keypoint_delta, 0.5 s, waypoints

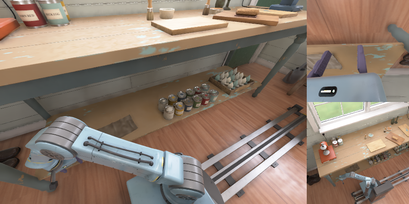R -484 717 188, 1 100 0, -81 1 -59, 71. Base. Camera 1015, 0 70 71, 100 0 0

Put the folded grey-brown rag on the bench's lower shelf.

R505466386498500500500499497 B500500500
